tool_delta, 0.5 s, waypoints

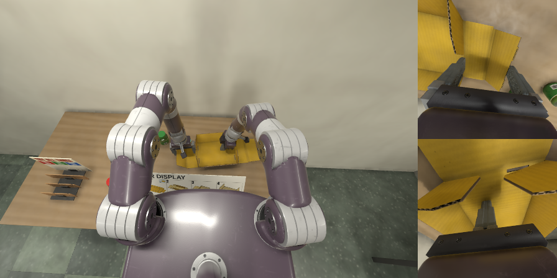R 82 897 466, -25 97 -2, 10 0 -100, 0. L -131 855 425, 5 100 1, -99 5 -10, 94. Base. Camera 915, 0 86 51, 100 0 0

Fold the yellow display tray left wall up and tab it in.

R503502512500500500500 L497491496500501500500 B500500500
